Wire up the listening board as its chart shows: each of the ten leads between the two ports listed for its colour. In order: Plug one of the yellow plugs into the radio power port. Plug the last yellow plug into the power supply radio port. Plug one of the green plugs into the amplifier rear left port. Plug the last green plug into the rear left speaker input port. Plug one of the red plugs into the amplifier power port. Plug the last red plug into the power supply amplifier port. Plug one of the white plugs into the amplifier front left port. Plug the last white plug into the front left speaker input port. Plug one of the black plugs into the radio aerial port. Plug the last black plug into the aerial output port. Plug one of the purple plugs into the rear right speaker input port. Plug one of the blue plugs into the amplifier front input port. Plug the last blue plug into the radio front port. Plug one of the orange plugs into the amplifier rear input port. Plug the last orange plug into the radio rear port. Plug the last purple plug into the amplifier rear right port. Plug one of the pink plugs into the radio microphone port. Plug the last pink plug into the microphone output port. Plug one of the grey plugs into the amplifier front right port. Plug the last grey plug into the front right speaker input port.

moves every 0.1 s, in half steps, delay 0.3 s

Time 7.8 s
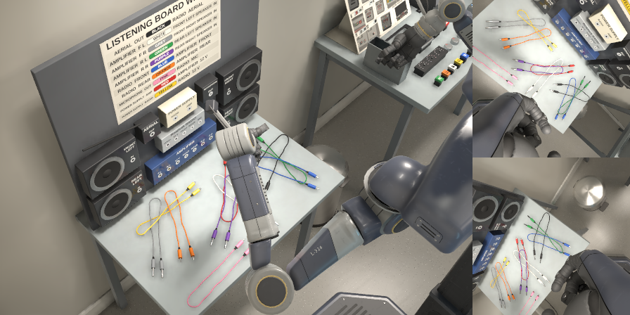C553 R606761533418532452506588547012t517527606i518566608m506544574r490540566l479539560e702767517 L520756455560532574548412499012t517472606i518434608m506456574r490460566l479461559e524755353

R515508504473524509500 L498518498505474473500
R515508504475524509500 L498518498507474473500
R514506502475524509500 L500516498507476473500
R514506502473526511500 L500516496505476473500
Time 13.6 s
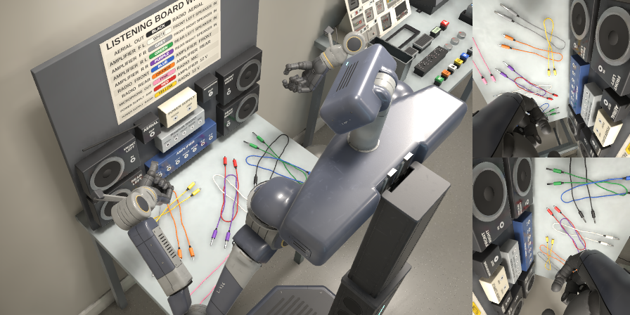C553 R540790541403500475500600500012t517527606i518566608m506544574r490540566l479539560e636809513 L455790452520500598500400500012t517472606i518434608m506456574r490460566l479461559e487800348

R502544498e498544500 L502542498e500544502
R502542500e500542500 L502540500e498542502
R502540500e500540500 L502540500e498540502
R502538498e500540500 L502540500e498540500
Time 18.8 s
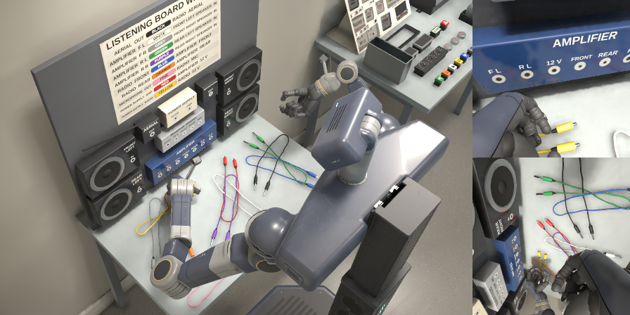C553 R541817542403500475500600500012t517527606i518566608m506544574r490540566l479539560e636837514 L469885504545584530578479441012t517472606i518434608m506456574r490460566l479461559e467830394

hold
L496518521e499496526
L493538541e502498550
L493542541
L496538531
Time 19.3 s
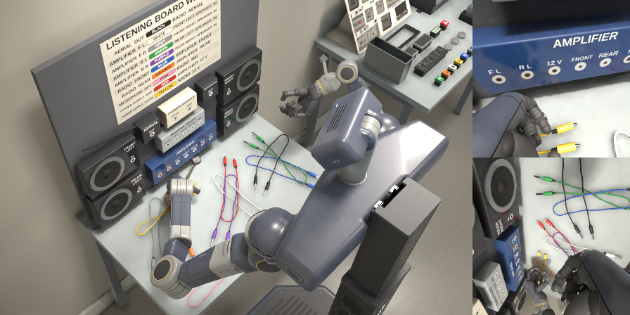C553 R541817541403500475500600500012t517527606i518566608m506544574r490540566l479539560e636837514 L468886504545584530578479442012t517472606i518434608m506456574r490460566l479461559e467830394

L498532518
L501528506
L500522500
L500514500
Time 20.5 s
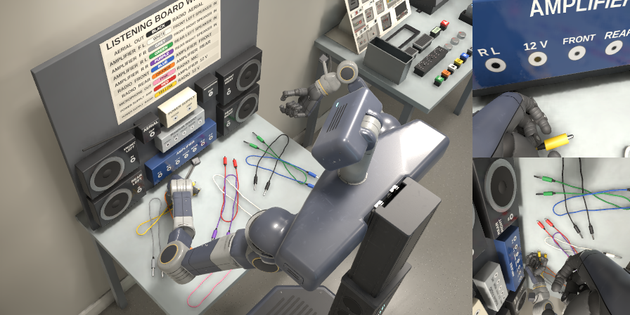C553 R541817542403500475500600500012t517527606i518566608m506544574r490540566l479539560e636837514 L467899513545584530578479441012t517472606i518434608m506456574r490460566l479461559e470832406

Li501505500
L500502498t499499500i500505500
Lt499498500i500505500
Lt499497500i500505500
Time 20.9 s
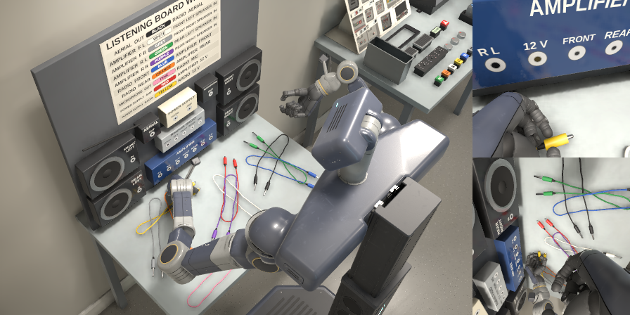C553 R541817542403500475500600500012t517527606i518566608m506544574r490540566l479539560e636837514 L467899513545584530578479442005t518468606i518440608m506456574r490460566l479461559e470833406

Lt500498499i501503498
Lt501490495i502510494m500500498r500500498l500500498
L502500496t502483491i504516489m500500497r500500497
L507486491t502481489i504518488m500500497r500500497l501500497
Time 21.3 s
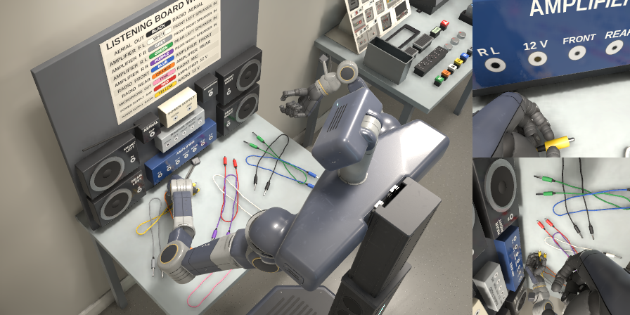C553 R541817542403500475500600500012t517527606i518566608m506544574r490540566l479539560e636837514 L467899514545584530578479442002t518467607i518444609m506457574r490460566l479461559e470832406

L513470488500498498500m500500497r500500497l501499497
L514462486499490494500t501485491i503514491m500500497r500500497e492494485
L514460486499478488500t500489494i502510494m500500497r500500497l500499498e494496485
L511460489498472484500t500490495i502509495m500500497r500500497l500500498
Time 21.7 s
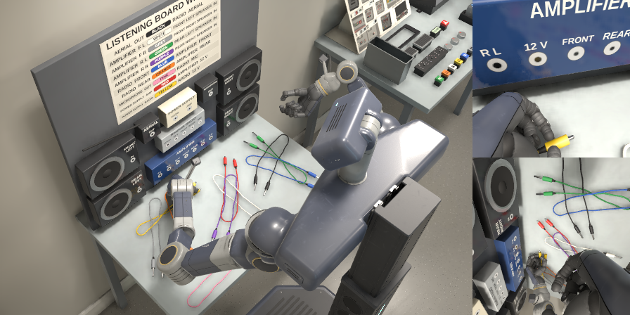C553 R540817542403500475500600500012t517527606i518566608m506544574r490540566l479539560e636837514 L468898513545584530578479442001t519467607i519444608m506456571r490460563l479461556e470833405

L509460491498468482500t500489494i502510494m500500497l500500498
L507462491496466482500t500490495i502509495m500500497r500499497l500499498
L507462491496468480500i502510494m500500497l500499498
L507462493498468480500t500488493i502512493
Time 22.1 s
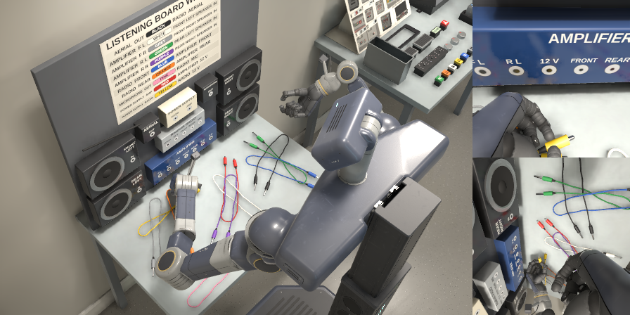C553 R541817542403500475500600500012t517527606i518566608m506544574r490540566l479539560e636837514 L470888510547580538586469459002t518467607i519444609m507456567r490460559l479460553e469833401

L507462493498468482500t500490495i501509495m500499498r500499499l500499499e499498506
L507462493496468482500i499509494e497494508
L505462495496466482500m500499499r499498499e497496512
L505462495496466480500t502491495e499496512
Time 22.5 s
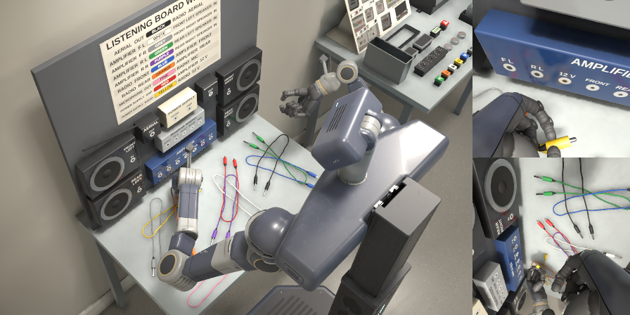C553 R541817542403500475500600500012t517527606i518566608m506544574r490540566l479539560e636837514 L472880509547574548588456482001t518467607i522445609m507456563r490459557l478458551e470834401

L505460493498468480500e499496512
L505460495500468482500e501500508
L505462495504468481500e503504506
L503462496506468481500e504504503
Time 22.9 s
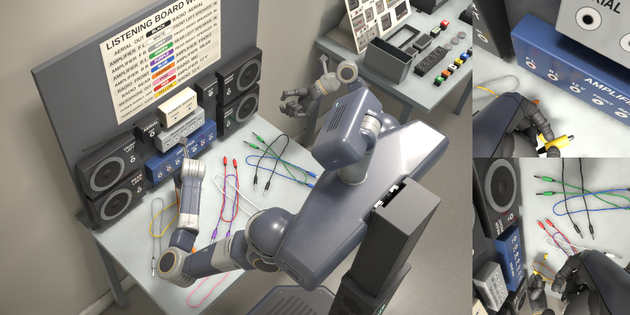C553 R541817542403500475500600500012t517527606i518566608m506544574r490540566l479539560e636837514 L472872509544569557583445503002t518467607i518444609m507455563r490457556l478458551e470833402

L503462496508468483500e506506501
L503462496508468483500e506506503
L502462498508468481500e505506505
L502462498508468481500e503504510
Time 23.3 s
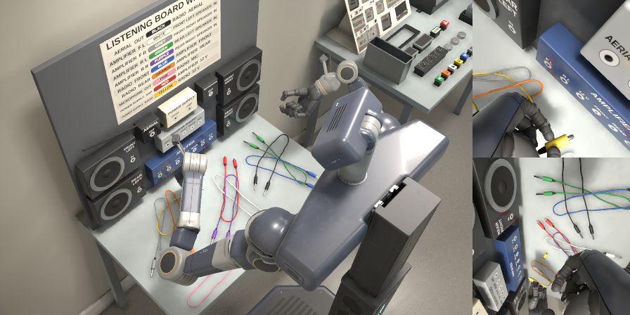C553 R541817542403500475500600500012t517527606i518566608m506544574r490540566l479539560e636837514 L473863509538562569572434520002t518467607i518444609m507455563r490457556l478458551e470834403

L502462498508468481500e503502512
L500460500508468483500
L496460502508468483500
L493462507508468483500
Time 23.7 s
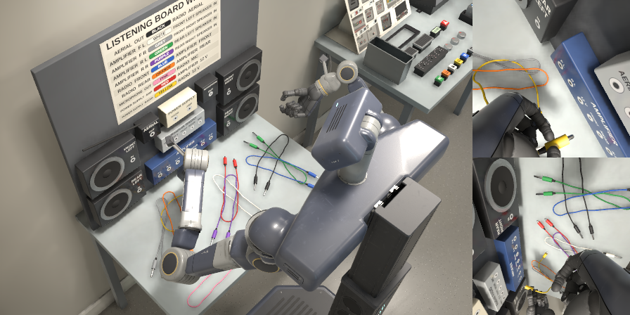C553 R541817542403500475500600500012t517527606i518566608m506544574r490540566l479539560e636837514 L473855509527553581555423532002t518467607i518444609m507455563r490457556l478458551e471835404

L488464514508472483500
L475474523505482489500
L466486532e487474526
L475494523
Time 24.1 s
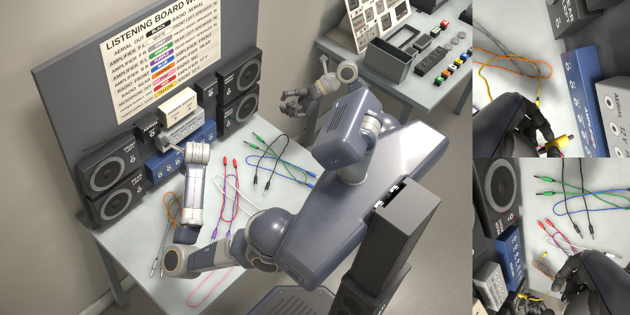C553 R541817542403500475500600500012t517527606i518566608m506544574r490540566l479539560e636837514 L471846511513545588536415538002t518467607i518444609m507455563r490457556l478458551e472835408

hold
hold
hold
hold
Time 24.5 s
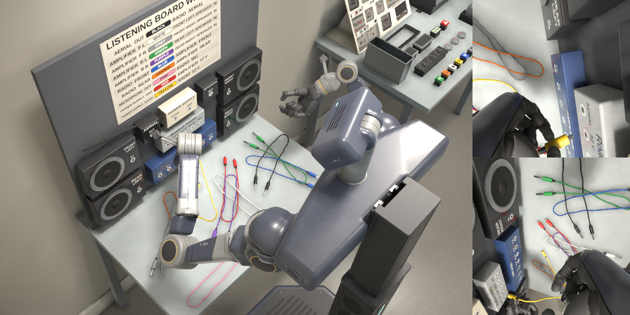C553 R540817542403500475500600500012t517527606i518566608m506544574r490540566l479539560e636837514 L466844516509544589531413539002t518467607i518444609m507455563r490457556l478458551e470831413

hold
L500500498
L500502496
hold
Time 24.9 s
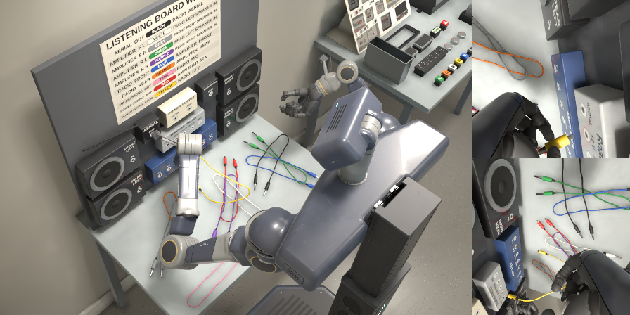C553 R541817542403500475500600500012t517527606i518566608m506544574r490540566l479539560e636837514 L466844516509544590531413539002t518467607i518444609m507455563r490457556l478458551e470831412

hold
hold
L500498498
hold
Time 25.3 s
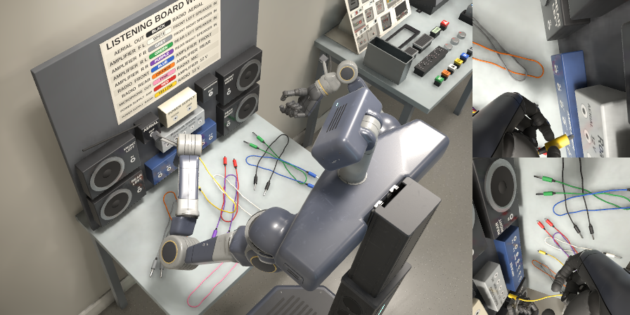C553 R541817542403500475500600500012t517527606i518566608m506544574r490540566l479539560e636837514 L466844516509544590531413539002t518467607i518444609m507455563r490457556l478458551e471831412

hold
hold
hold
hold
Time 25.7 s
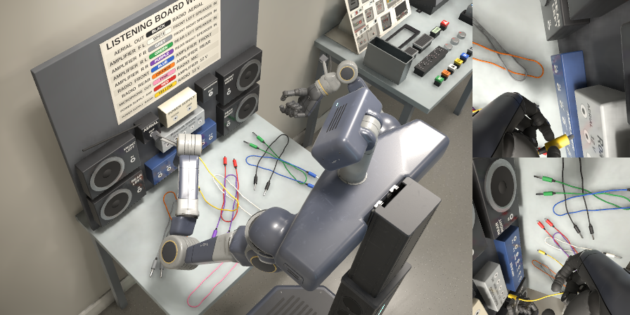C553 R541817542403500475500600500012t517527606i518566608m506544574r490540566l479539560e636837514 L466844516509544590531413539002t518467607i518444609m507455563r490457556l478458551e471831412

hold
hold
L498498500502508502500
L494498503504516503500
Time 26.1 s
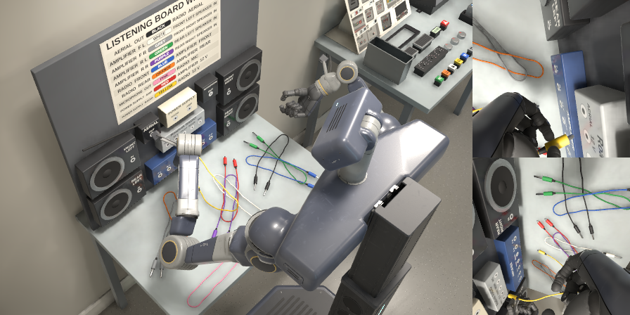C553 R541817542403500475500600500012t517527606i518566608m506544574r490540566l479539560e636837514 L466844516509544590531413539002t518467607i518444609m507455563r490457556l478458551e471831412

L490498503505520505500
L492498503505518505500
L493498505502512504500
L493498505
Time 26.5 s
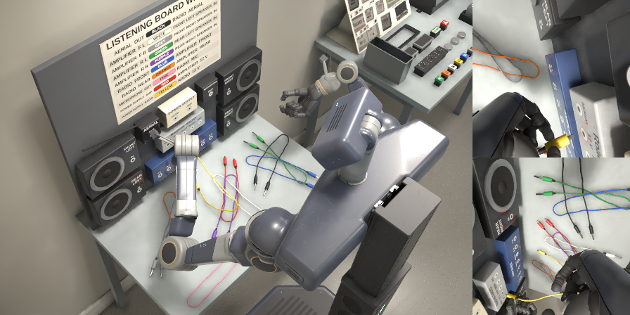C553 R541817542403500475500600500012t517527606i518566608m506544574r490540566l479539560e636837514 L465844517516542589536413535002t518467607i518444609m507455563r490457556l478458551e470831412

L491498507
L489498509
L489496509
L487494510t501490495i502510494
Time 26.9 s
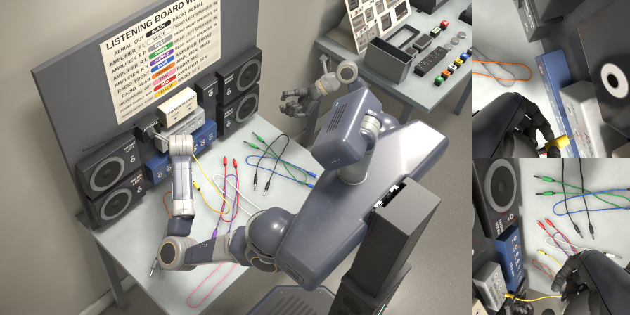C553 R541817542403500475500600500012t517527606i518566608m506544574r490540566l479539560e636837514 L463844518521541588540414531002t518467607i518444609m507455563r490457556l478458551e470831411

L485492510t502488494i503512493
L485494512t502486493i503513492
L487494512t503484491i503515490
L487494512t504483490i504517489
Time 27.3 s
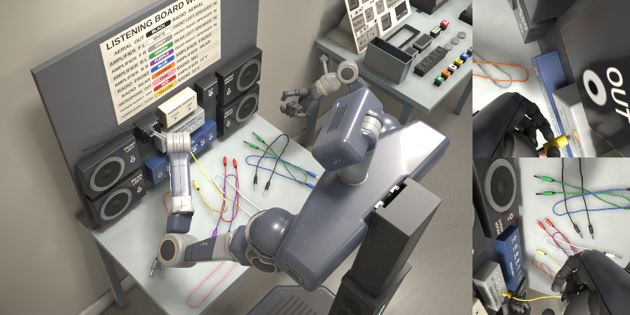C553 R541817541403500475500600500012t517527606i518566608m506544574r490540566l479539560e636837514 L461843520521542588540414531002t518467607i518444609m507455563r490457556l478458551e469829413

Lt504481489i504518487
hold
hold
hold
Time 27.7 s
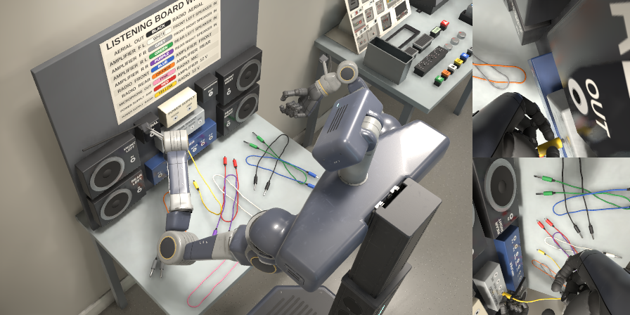C553 R541817541403500475500600500012t517527606i518566608m506544574r490540566l479539560e636837514 L460843521522542588540414531002t517466607i518444609m507455563r490457556l478458551e469828415

hold
L498496502t503487494i503512493
L500500498t501497499i501503499e495498495
Lt500501500i500499500
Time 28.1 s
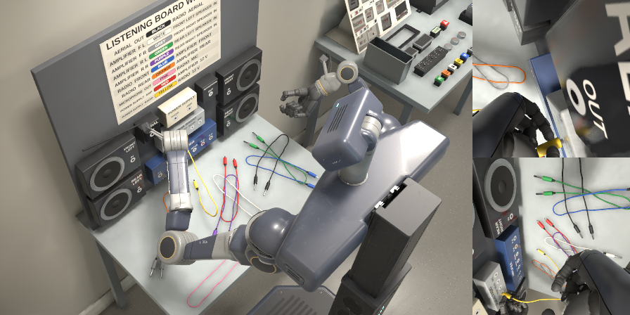C553 R541817541403500475500600500012t517527606i518566608m506544574r490540566l479539560e636837514 L460843521522542588540414531002t517466607i518444609m507455563r490457556l478458551e469828415

Lt500503501i500497500
Lt500504500i499496500
Li499496500
Lt500500499i499496499m500501505r500501502l500500502
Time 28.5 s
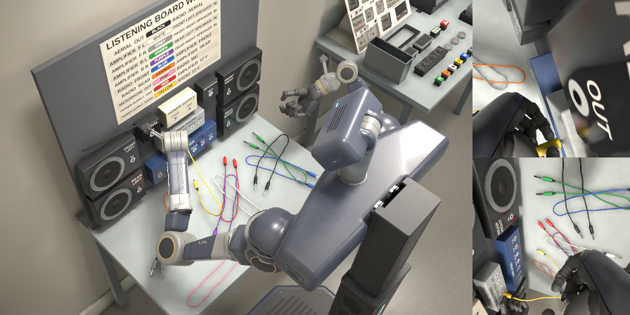C553 R541817542403500475500600500012t517527606i518566608m506544574r490540566l479539560e636837514 L459844522521541589540414531003t517467607i518443609m507455563r490457556l478458551e469828414

Li500498499m500502507r500502506l501502505
L502498496m500502508r500501505l501504505
Lm500500506l501502505
Lm500499504r500500502l500500503
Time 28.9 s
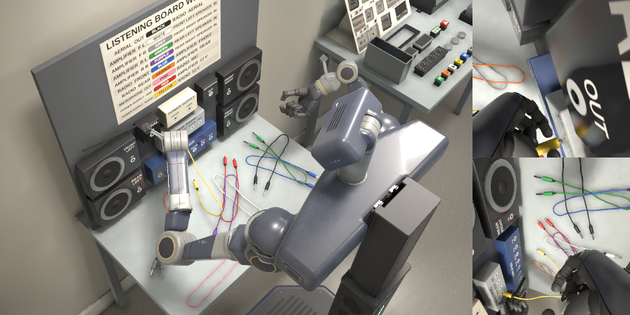C553 R541817542403500475500600500012t517527606i518566608m506544574r490540566l479539560e636837514 L460844522521541589540414531007t517469607i518438608m507456567r490459558l478459553e469828414

Lm500500502r500500502l500500503
Lm500500502r500500502
Lr500500502
L503498496500498498500r500500502
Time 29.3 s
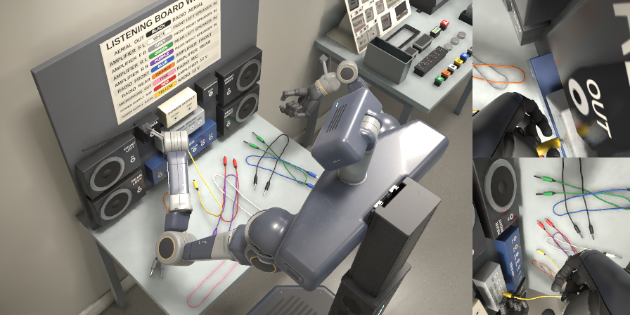C553 R541817542403500475500600500012t517527606i518566608m506544574r490540566l479539560e636837514 L460844521521541589540414531007t517469607i518438608m507457573r490459562l478461558e469828414

L511498495498494498500
L515500494496490497500r500501501
L517500494496490497500r500501501
L513498494498492498500
hold
